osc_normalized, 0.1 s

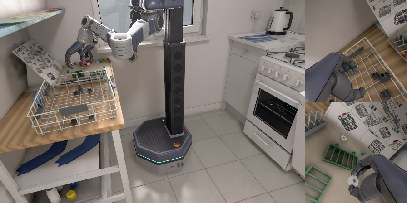R 498 -239 896, 0 0 -100, 100 0 0, 20, tips 15 29 124, 24 64 125, 7 65 125, -10 42 56, -22 42 51. L 516 161 1004, 0 0 -100, -100 -6 0, 40, tips 15 -20 124, 21 -74 125, 4 -74 125, -13 -75 121, -27 -76 110. Base. Camera 340 1257 1328, -19 -85 -50, -97 25 -6

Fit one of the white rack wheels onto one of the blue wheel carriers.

[0.000, 0.000, 0.000, 0.000, 0.000, 0.000, 0.89, 0.000, 0.000, 0.000, 0.000, 0.000, 0.000, 0.000, 0.000, 0.000, 0.000, 0.000, 0.000, 0.000, 0.000, 0.000, 0.000, 0.000, 0.000, 0.000, 0.000, 0.000, 0.17, 0.000, 0.000, 0.000, 0.000, 0.000, 0.000, 0.000, 0.000, 0.000, 0.000, 0.000, 0.000, 0.000, 0.000, 0.000, 0.000, 0.000, 0.000]
